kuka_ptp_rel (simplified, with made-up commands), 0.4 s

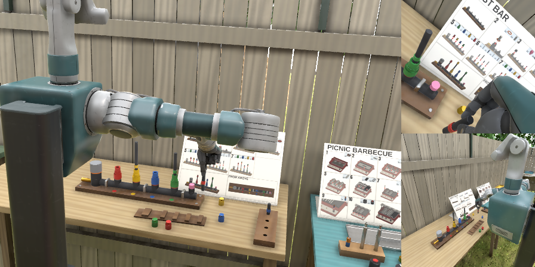R joints 51 89 -70 128 46 -50 55, 441 -308 177, 1 0 -100, 100 0 1, 0, tips 15 36 124, 16 57 125, 7 45 63, -11 42 56, -22 42 51. Torso joints 818. Base. Camera -869 -568 745, 93 20 -30, 22 -97 5

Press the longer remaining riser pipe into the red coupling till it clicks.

PTP_REL {A1 7.79, A2 -10.68, A3 -6.26, A4 6.02, A5 -6.82, A6 -13.63, A7 11.29}
SET_thumb({thumb_x 0.9, thumb_y 0.4, thumb_z -0.2})
SET_torso({t1 1.6})
